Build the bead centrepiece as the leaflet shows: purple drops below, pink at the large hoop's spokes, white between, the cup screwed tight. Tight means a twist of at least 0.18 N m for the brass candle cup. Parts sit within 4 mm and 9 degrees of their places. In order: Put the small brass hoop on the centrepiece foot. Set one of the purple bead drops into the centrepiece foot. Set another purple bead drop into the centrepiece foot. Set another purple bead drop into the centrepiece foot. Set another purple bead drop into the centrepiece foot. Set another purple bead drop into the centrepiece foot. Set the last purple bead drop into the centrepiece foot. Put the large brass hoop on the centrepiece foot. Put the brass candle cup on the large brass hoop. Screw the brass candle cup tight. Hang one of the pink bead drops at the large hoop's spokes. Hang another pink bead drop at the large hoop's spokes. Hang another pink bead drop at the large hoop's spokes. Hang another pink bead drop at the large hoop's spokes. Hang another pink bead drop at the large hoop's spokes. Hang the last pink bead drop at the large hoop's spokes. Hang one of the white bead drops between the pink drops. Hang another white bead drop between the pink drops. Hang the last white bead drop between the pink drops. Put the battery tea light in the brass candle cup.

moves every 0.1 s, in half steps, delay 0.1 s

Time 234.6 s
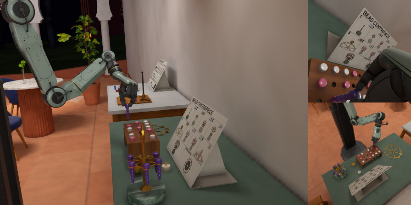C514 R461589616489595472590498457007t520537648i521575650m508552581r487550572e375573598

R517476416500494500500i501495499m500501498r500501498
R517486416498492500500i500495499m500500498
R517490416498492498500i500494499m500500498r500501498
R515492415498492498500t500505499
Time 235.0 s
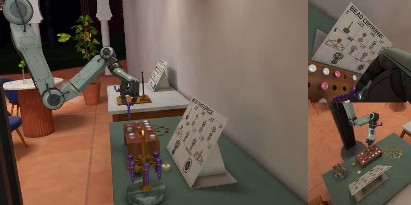C514 R465584597490595472592498462007t520537648i521575650m508553579r487551570e374574592

R517494414498492500500
R519492414500490500500
R519492414500490498500
R517492414498490498500
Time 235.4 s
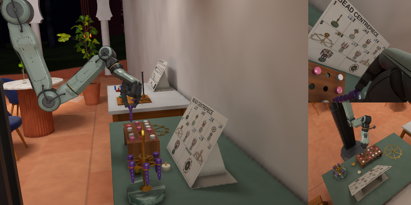C514 R469582578492595471595498468007t520537649i521574650m508553578r487551569e373574587

R517492414498490498500
R517494414500490498500
R517494414500490498500
R519494414498488498500
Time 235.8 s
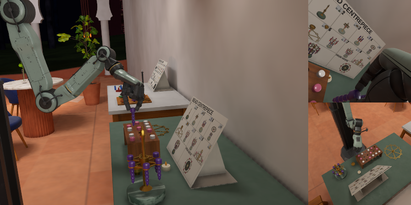C514 R473581559495595470597498476007t520537649i521574650m508553578r487551569e374574582

R519494412498488500500
R517498412500488500500
R515498415500488498500
R513498415498490498500
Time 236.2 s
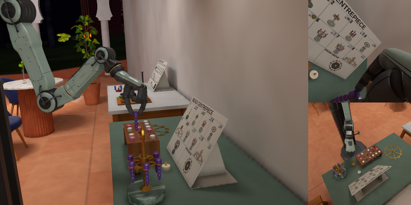C514 R477580539497595470599498486007t520537649i521574650m508553578r487551569e379573576

R515498417498488498500
R517504416500488500500
R518512418500488500500
R513522425500490498500
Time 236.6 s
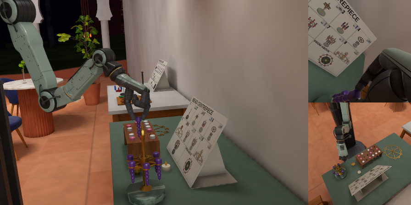C514 R481581520500595470600498495007t520537649i521574650m508553578r487551569e384571568

R509540452500494498500
R505552481
R500546498498498498500
R499528504
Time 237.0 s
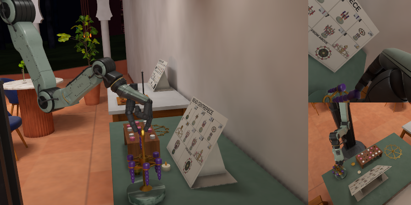C514 R483590511502595470600498499007t520537649i521574650m508553578r487551569e384570564

R501512504t499505499
R500506502t499503499i501497499m500500501r500499501
Rm500500502r500499502
Rm500500503r500499503
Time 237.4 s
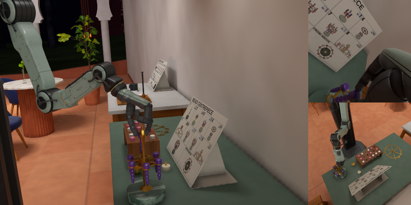C514 R483593511503595469600497500008t519537649i521575650m508553579r487550570e382570565

Ri500497499
hold
hold
hold
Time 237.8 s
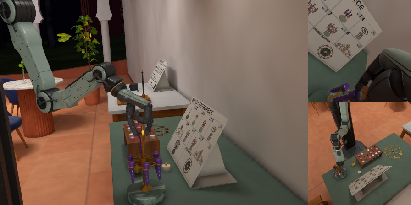C514 R483593512503595469600497500008t519537648i521575650m508553581r487550572e382571565

hold
R500502502
R503504504
R503512504
R500520502
R498528500
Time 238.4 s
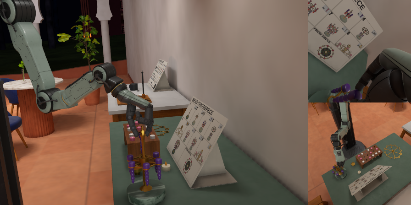C514 R483594512503595469600497500008t519537648i521575650m508553581r487550572e382571565

R498532500
R498536500
R500536498
R500534498
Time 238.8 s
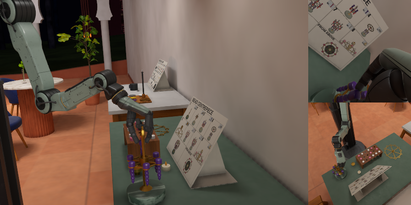C514 R483601512502595469600497500008t519537648i521575650m508553581r487550572e380571567

R500532498
R500528498t501503499m500499501r500500501
R500522500
R498514500
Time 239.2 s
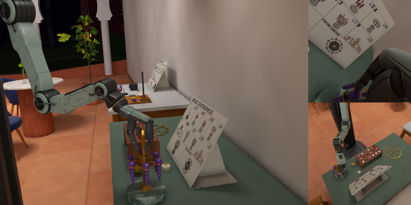C514 R483609511502595469600497500008t519537648i521575650m508553581r487550573e379572567

R500508500
R500504500
hold
hold
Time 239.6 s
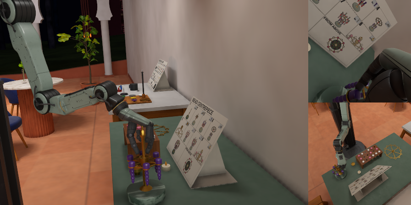C514 R483611511503595469600497500007t519537648i521575650m508552582r487550573e378572568

Rt500502500i500498500
Rt500501500i500499500
Rt500499500i500501500
hold
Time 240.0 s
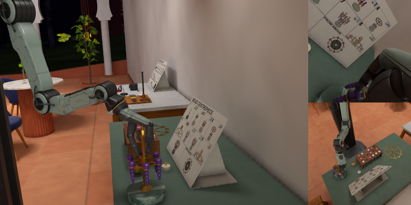C514 R483611512503595469600497500008t519537648i521575650m508552582r487550573e378572568

Rt500499500i500501500
Rt500498500i500502500
Rt500495500i499505500
Rt500494500i499506500m500500503r500499503
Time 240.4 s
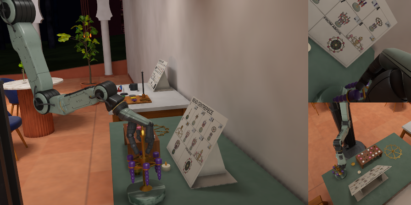C514 R483611512503595469600497500011t519534648i521577650m508552582r487550573e378572568

Ri499505500m500501504r500499505
Rm500501504r500499505
hold
Rm499500503
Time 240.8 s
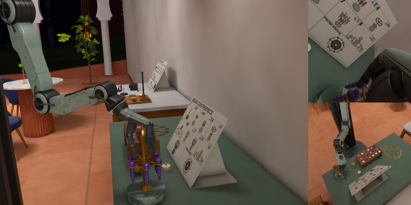C514 R483611512503595469600497500019t519529648i520584650m508553586r487549579e378572568

Rr500500501
Rt501499500
Rm500500501
hold
Rm500500501
R500496500
R500486502
R500470502
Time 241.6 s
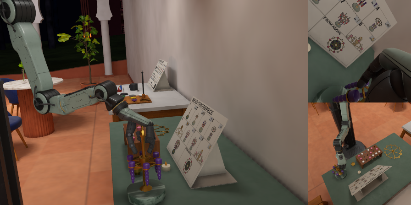C514 R483610512503595469600497500020t520529648i520584650m508552589r487549580e378572568

R500450500
R500434498t500499500i500501500
R502422500
R501416504t500496500i500503500
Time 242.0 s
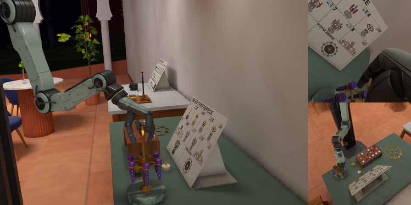C514 R483598512503595469600497500021t520528648i520584650m508553589r487549580e380571566

R500414510502500502500i499503500
R498426527504498501500i499503500
R496448549506496501500t500495501i499505500
R492470568506496501500t500497501i500503500
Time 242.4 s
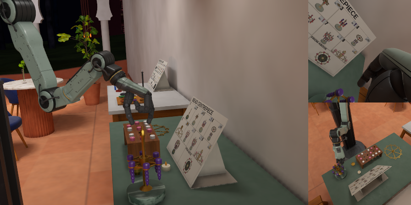C514 R482581516503596471600497501026t519524648i520588650m508553590r487549580e385569564

R491488582506496501500t500495500i500505500
R491498586508496501500t500499500i500501500
R494504588508496501500t500496500i500504500
R495504586508496501500t500499500i500501500
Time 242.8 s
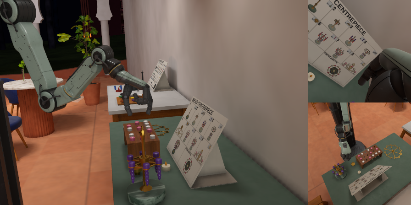C514 R480578534504597476600497504033t519520649i520592650m508553590r487549580e383571569

R497504583508496501500t500496500i500504500
R497504583508496501500t500498500i500501500
R497502583508496501500t500495500i500505500
R497502583508498499500t500498500i500502500
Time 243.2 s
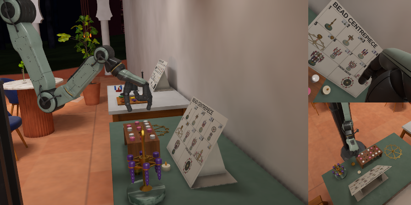C514 R479579554504598481600497506038t519517649i520595650m508553590r487549580e379573575

R497500583506498499500t500496500i500505500
R497502583506496501500t500498500i500502500
R497504585506496501500t500496500i500504500
R497508585506496501500
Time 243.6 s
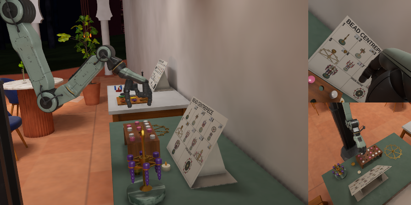C514 R479580573505599485600496508044t519513649i520600650m508553590r487549580e377573580

R499510585506496499500t500496500i500504500
R499512583506498499500
R501516585506498501500t500497500i500503500
R505520584506496501500t500496500i500503500
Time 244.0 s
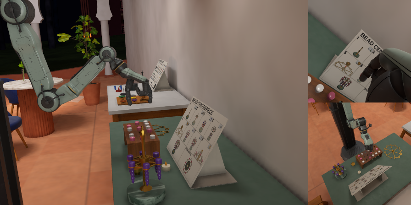C514 R478582592505599489599496510050t519509649i520604650m508553590r487549580e375574584

R505522582506496499500
R505522582506498499500t500496500i500503500
R505522582506498499500
R507524582506496499500t500497500i500503500
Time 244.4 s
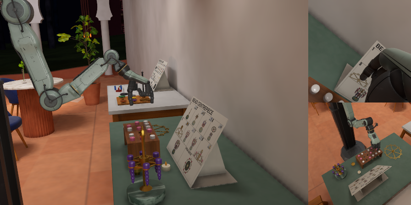C514 R480587611505600493599496511056t519504649i520608650m508553590r487549580e375574588

R507526580506496501500
R507528580t500497500i500503500
R507526582504498499500
R505528580506496499500t500497500i500504500
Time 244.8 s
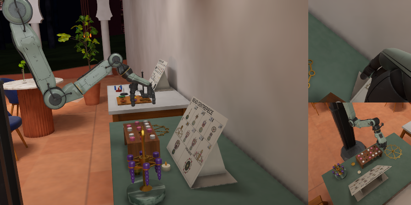C514 R481593630504600496599496513061t519501649i519611650m508553590r487549580e377573592

R502530579
R502532579504498499500t500496500i500504500
R504536578504496499500
R504542574504496499500t500495500i500504500
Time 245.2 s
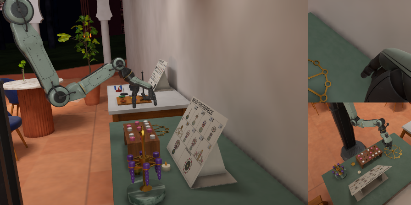C514 R482600648504600498599496515068t519497649i519616650m508553590r487549580e379572597

R503546570504498499500
R501552569504498499500t500496499i500503499
R500556565504496499500t500497499i500503499
R501556559t500495499i500505499
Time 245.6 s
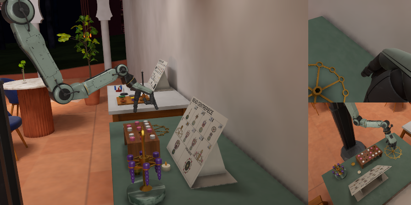C514 R482611664504600500598496517074t519492649i519618650m508553590r487549580e382570603

R502550552502498498500i500507498
R502540538502498498500i500503499
R501526522502498500500t501499500i501502500
R502512510i500501500
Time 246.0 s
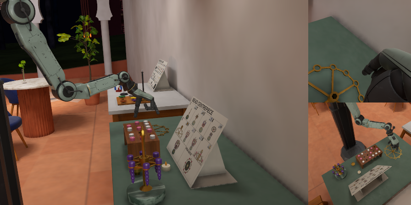C514 R483621674504600501598496519081t519488648i519624649m508553590r487549580e384568608

R500504502
hold
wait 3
Ri501500500m500500501
Ri504501500m499502516
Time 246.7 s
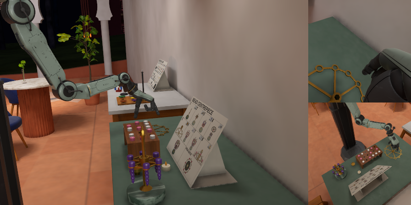C514 R483622675504600501598496519082t520487648i519625648m508553590r487549580e385568609

Ri508501501m499513540
Ri508501501m500549554
Ri507499501m501562539
Rm502554516
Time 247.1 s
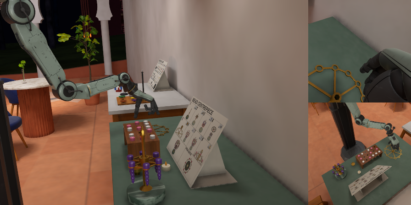C514 R483622675504600501598496519098t520487648i528625649m507584643r487549580e385568609

Rm501529502
hold
Rt500501500i500499500m500502499
Rm500499500
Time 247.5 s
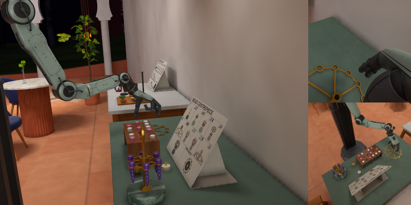C514 R483622675504600501598495519115t520487648i531625649m508625650r487549580e385568609

R500500502t500503501i500499500
R503502504t500504501i500496500m500497500
R505504505t500506501i500497501m500498500
R507508507t500516503i500493502m500494501r500500498
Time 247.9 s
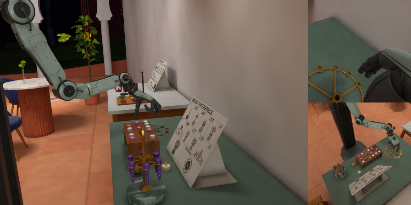C514 R483623675504600501598495519111t520491649i531621650m508622650r487549580e385568609

R507512509t499502500i500496500m500497500r500500501
R506516509t499502499i500494499m500495500r500500501
R505520507t500502499i500494499m500494500r500500501
R505522505t500507499i500492500m500491500
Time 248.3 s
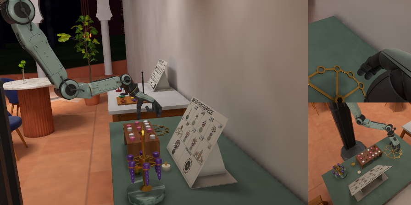C514 R484626677504600501598496519098t519498649i531614650m508617650r487548580e387566611

R505524505t500509500i500490500m500490500
R503526508t500510500i500490500m500489500
R503528508t500511500i500490500m500489500
R503532506t500510500i500490500m500489500
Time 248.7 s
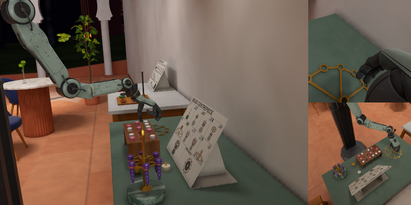C514 R485632679504600501598496519073t520510649i531601650m508604650r487548580e389565612

R501536504t500509500i500490500m500490500
R501538504t500509500i500489500m500490500
R501536504t500509500i500495500m500495500
R500528502t500503500i500495500m500495500
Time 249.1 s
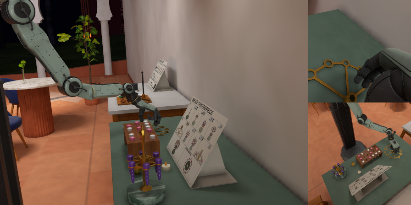C514 R486640680504600501598496519048t519522649i531588650m508590650r487548580e390564614

R498518500t500503500m500495500
R500508500t500502499m500498499
R500504498t501513498i500494499m500495499r500500497
Rt500501500i500499500m500499500r500500499
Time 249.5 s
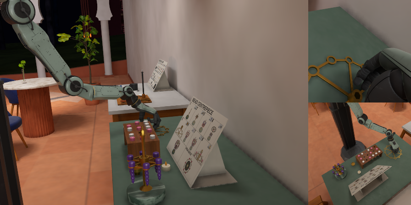C514 R486643680504600501598496519039t520527648i531585650m508586649r487548580e391563615

Rt500505499i500497499m500496499r500500499
Rt499496501i500502501m500500501r500500502
Ri500502500
R498502500t500498501i500501501m500501501r500500501
R498504498m500499500
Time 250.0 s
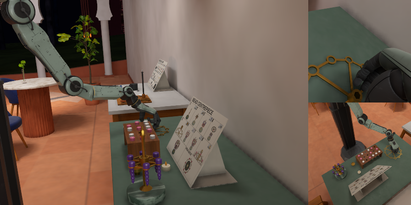C514 R486643680504600501598495519035t519529649i531583650m508584650r487548580e391563615

R498504498t500501500i500499500
R498504498
R500504498
R500502498
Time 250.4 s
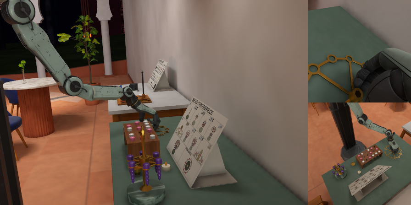C514 R485644680504600501598496519034t519529649i531583650m508583650r487548580e391563615

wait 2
Rt500501500i500499500m500499500
Rt500504500i500496500m500496500
Rt500505500i500495500m500495500
Rt500505500i500495500m500494500
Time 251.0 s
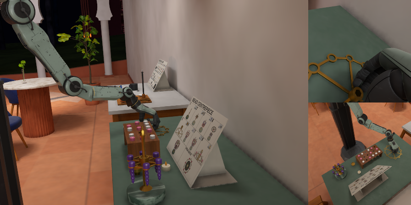C514 R485645679504600501598495519029t520532649i531580650m508580650r487548580e391563615

Rt500505500i500495500m500494500
Rt500505500i500494500m500494500
Rt500505500i500499500m500499500
Rt500502499i500498499m500498499
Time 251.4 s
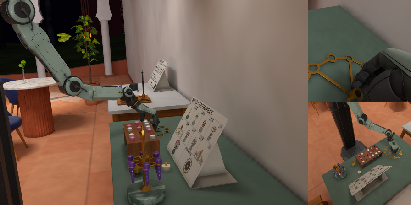C514 R485645680504600501598495519017t520537649i531574650m508574651r487548580e391563615

Rt501508497i499495498m500495497r500500498
Rt501515495i499491497m500492496r500500496
Rt501518494i499490497m500491496
Ri499493498r500500496
Rt501512497i499495499m499492498r500500497
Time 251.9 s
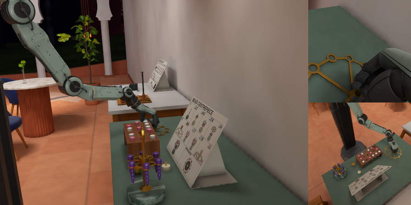C514 R485644679505600501598495519011t520542647i531571649m508572649r487549576e391563615

Rt501510497i499496499m499493498r500500497
Rt501512496i499494498r500501497
Rt501514495m500492496r500501497
R500502500t501512496r500501497
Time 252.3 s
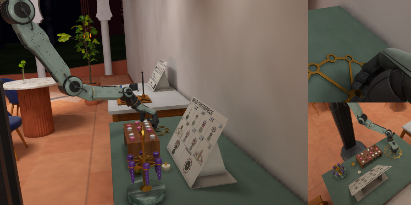C514 R485644679505600501598495519010t520542648i531571649m508572650r487549572e391563615

Rt502514495i498493498m500491496r500501497
hold
Rr500501498
R500496500r500501499
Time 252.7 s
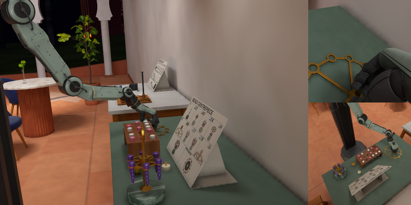C514 R485644679505600501598495519010t520542647i530571649m508572650r487550568e391563615

R500492500
R500488500t501512497i499494498m500493497
R500486500t501513496i499493497m500492496
R502488500t501514495i499492497
